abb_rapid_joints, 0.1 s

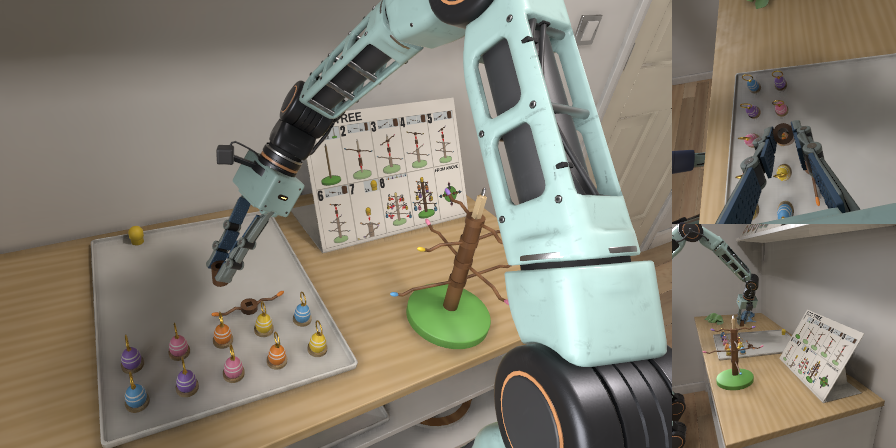R joints 15 42 19 95 25 52 -114, 540 141 918, -8 53 -84, 99 14 0, 25. Torso joints 355. Base. Camera -60 279 1424, 72 -41 -57, -45 -89 7
MoveAbsJ [14.9,42.4,19.5,94.6,24.7,52.1,-114.3], vmax, fine, tool0;
g_MoveTo 24.8;
Set_torso [354.7];
Set_base [0.0,0.0,0.0];

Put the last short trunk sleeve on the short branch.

MoveAbsJ [19.9,37.3,18.9,98.3,25.4,54.5,-114.8], vmax, fine, tool0;
g_MoveTo 12.8;
Set_base [-0.1,0.0,0.0];
